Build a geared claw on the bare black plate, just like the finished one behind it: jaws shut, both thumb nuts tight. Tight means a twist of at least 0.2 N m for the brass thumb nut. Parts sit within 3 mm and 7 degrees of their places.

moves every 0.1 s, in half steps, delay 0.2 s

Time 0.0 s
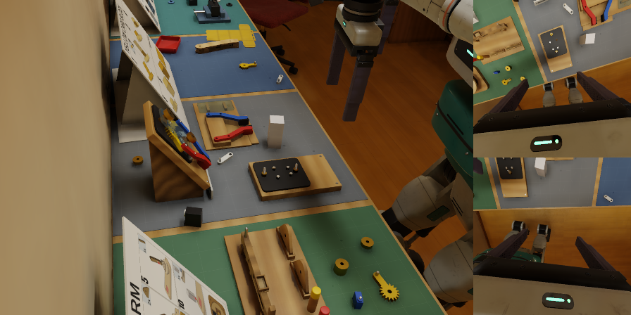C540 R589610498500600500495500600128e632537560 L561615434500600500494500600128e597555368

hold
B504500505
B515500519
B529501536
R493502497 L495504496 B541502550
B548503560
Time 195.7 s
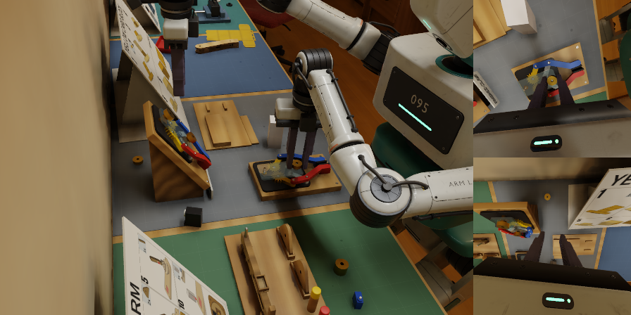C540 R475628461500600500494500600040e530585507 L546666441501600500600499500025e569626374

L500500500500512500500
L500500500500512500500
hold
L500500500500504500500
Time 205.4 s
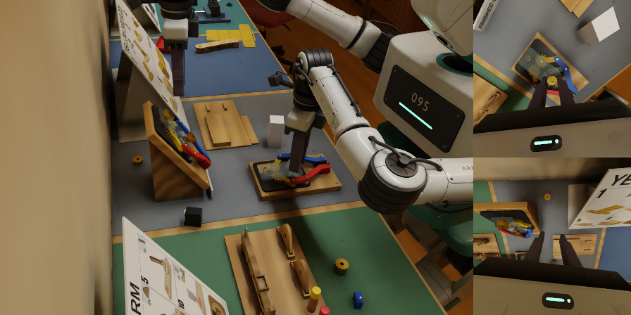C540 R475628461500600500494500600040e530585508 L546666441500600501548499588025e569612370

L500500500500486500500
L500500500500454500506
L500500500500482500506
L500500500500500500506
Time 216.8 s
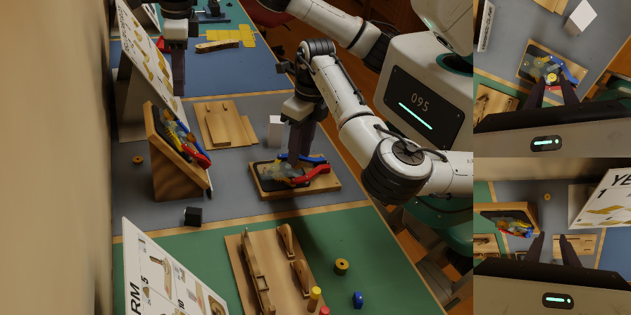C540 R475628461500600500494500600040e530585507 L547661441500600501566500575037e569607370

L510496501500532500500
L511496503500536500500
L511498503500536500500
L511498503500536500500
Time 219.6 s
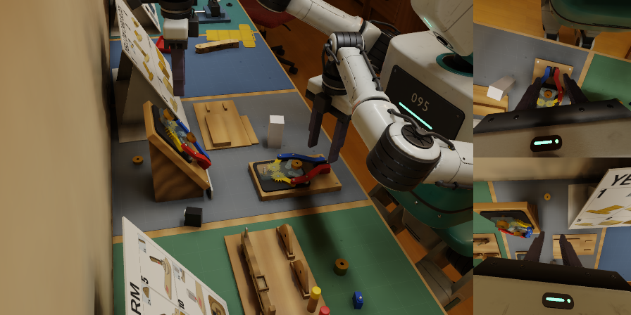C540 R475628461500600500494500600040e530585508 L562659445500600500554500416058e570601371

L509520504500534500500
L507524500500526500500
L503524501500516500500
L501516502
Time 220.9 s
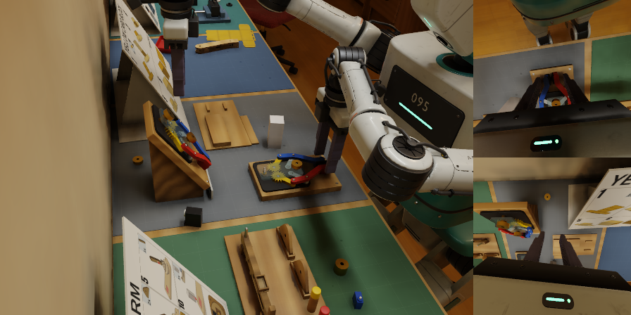C540 R475628461500600500494500600040e530585507 L564667445500600500523500403058e569606371

L499508498
L500506500
hold
hold
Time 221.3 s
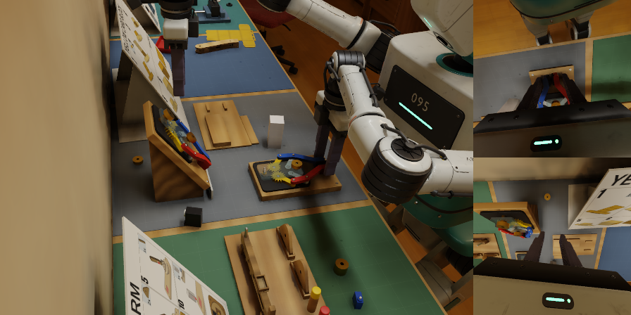C540 R475628461500600500494500600040e530585507 L564669445500600500523500403054e569607370

L500500500
hold
hold
L500500500500500500497
L500500500500500500496
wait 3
L500500500500500500497
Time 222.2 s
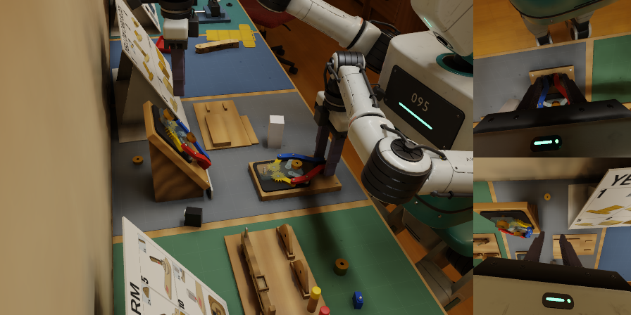C540 R475628461500600500494500600040e530585507 L564669445500600500523500403051e569607370

hold
L500500500500500500497
hold
hold
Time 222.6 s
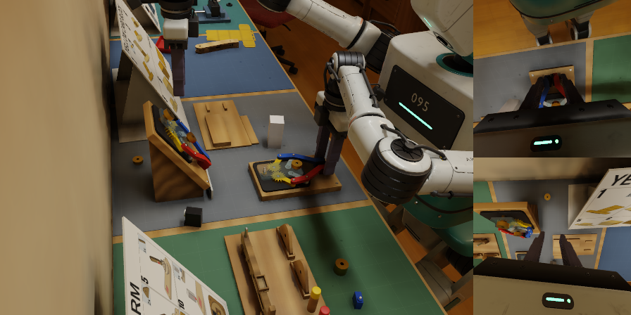C540 R475628461500600500494500600040e530585507 L564669445500600500523500403044e569607370

L501500502500500500497
hold
L503500501500500500497
hold
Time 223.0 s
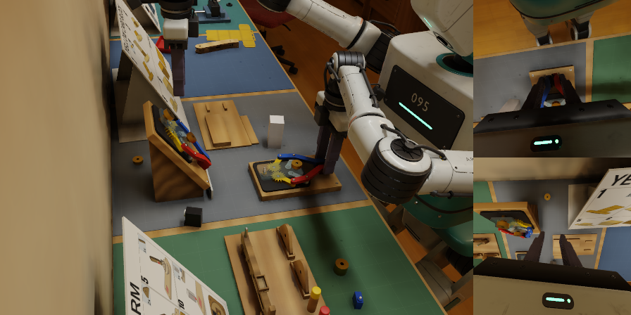C540 R475628461500600500494500600040e530585507 L564669445500600500523500403041e569607370

L502500499500500500497
hold
hold
L502500499
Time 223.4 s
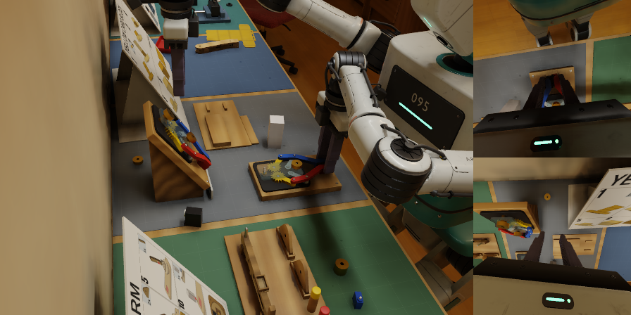C540 R475628461500600500494500600040e530585507 L565669445500600500523500403037e569607371

hold
hold
hold
hold
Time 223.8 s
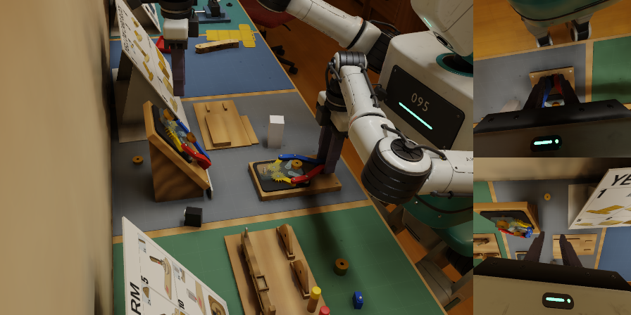C540 R475628461500600500494500600040e530585507 L565669445500600500523500403037e569607370

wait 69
L500500500500500500513
hold
hold
hold
hold
hold
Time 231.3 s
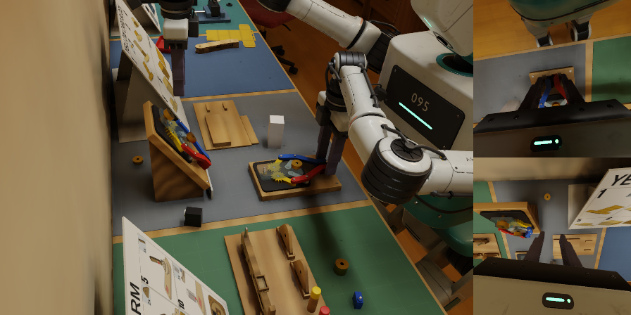C540 R475628461500600500494500600040e530585507 L565669445500600500523500403050e569607370

L502480499
L502458499500498500500
L500438493500496500500
L500426486500494500500
L499424472500488500500e514450477
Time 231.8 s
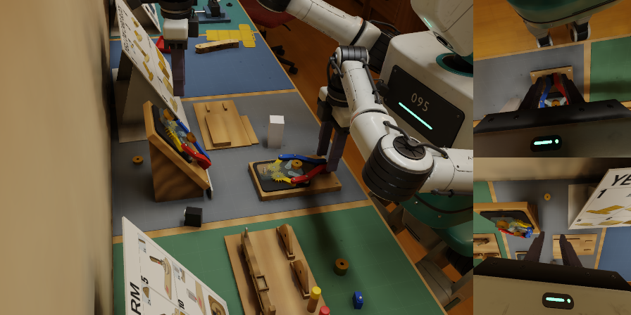C540 R475628461500600500494500600040e530585507 L565664445500600500524500403050e569605370

L499432461499482498500e523434465
L499448449499474498500e525448454
L498464440500470500500e524474445
L499478437500468500500e523490443
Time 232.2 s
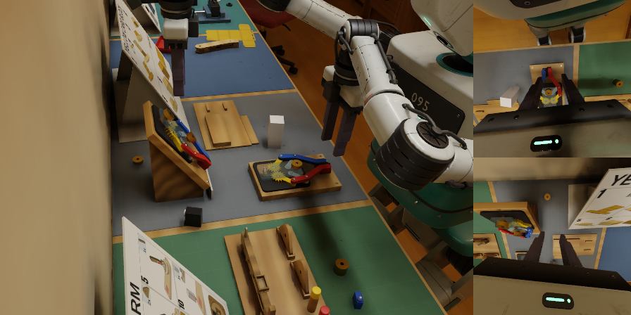C540 R475628461500600500494500600040e530584508 L565649439500600500532500405050e572594366

L501488438499466498500e523494446
L501492438499466498500e525494446
L501494438499468498500
L501496441500468500500
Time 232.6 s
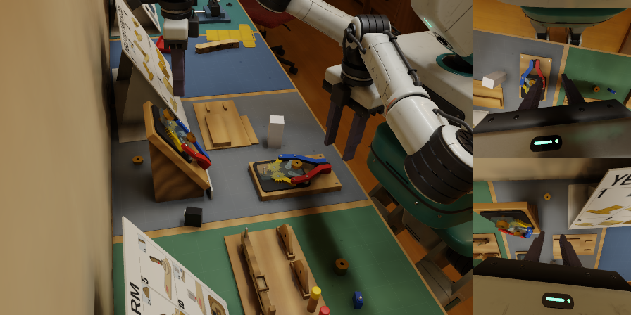C540 R475628461500600500494500600040e530585507 L565643426500600500554500416050e578590353

L502496442500468500500
L502494442499466498500
L503494441497466499500
L502496440497468499500
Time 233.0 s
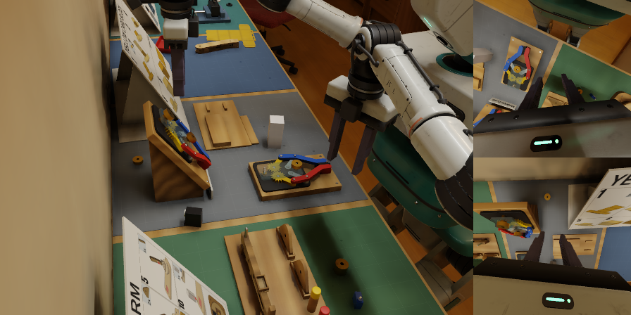C540 R475628461500600500494500600040e530585508 L565642413500600501573501432050e584590341

L501496441500468500500
L501496441500466500500
L503498441499468498500e541498463
L503498456499476498500
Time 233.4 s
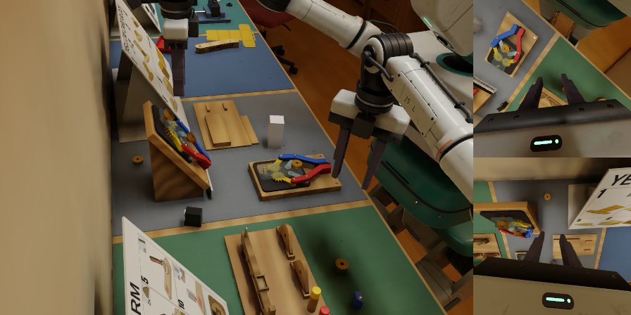C540 R475628461500600500494500600040e530585508 L565641400500600501588500453050e592591331

L503498470500484500500
L502500485498492501500
L500500496
hold
